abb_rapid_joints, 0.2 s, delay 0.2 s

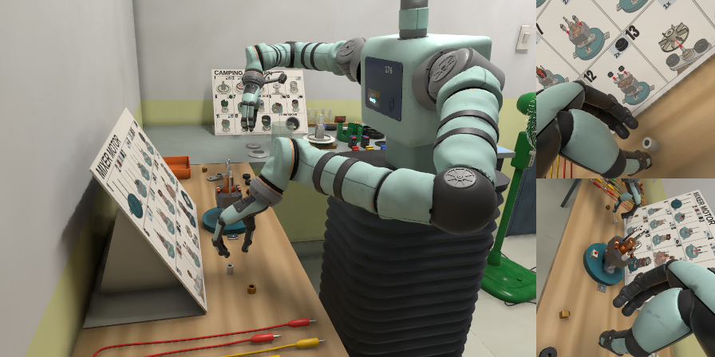R joints 52 82 -41 132 106 -63 16, 395 -184 187, 0 0 -100, 47 88 0, 26, tips 13 20 105, 20 58 106, 6 58 105. L joints 41 59 -46 117 56 -90 96, 497 241 54, 0 -1 -100, -99 -14 0, 25, tips 12 -21 105, 20 -58 106, 5 -58 106. Torso joints 230. Base. Camera 587 888 452, -21 -91 -36, -98 21 4
T_ROB_R: MoveAbsJ [51.8,82.4,-41.3,131.9,106.5,-62.8,15.8], vmax, fine, tool0;
T_ROB_R: g_MoveTo 25.7;
T_ROB_R: Set_thumb [12.5,20.0,104.9];
T_ROB_R: Set_index [19.6,58.1,105.6];
T_ROB_R: Set_middle [5.7,58.3,105.1];
T_ROB_L: MoveAbsJ [40.6,59.4,-45.6,116.6,56.0,-90.0,95.9], vmax, fine, tool0;
T_ROB_L: g_MoveTo 24.6;
T_ROB_L: Set_thumb [12.5,-20.6,105.1];
T_ROB_L: Set_index [19.6,-58.1,105.6];
T_ROB_L: Set_middle [5.0,-57.6,105.7];
Set_torso [230.3];
Set_base [0.0,0.0,0.0];

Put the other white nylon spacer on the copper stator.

T_ROB_R: MoveAbsJ [51.9,82.4,-41.3,131.9,106.5,-62.8,15.9], vmax, fine, tool0;
T_ROB_R: Set_thumb [12.5,20.1,105.0];
T_ROB_L: MoveAbsJ [40.1,59.2,-45.7,115.4,54.8,-88.5,95.0], vmax, fine, tool0;
T_ROB_L: g_MoveTo 23.9;
T_ROB_L: Set_thumb [12.5,-22.6,104.6];
T_ROB_L: Set_index [19.6,-58.2,105.5];
T_ROB_L: Set_middle [5.0,-57.6,105.6];
Set_base [-0.1,0.0,0.0];
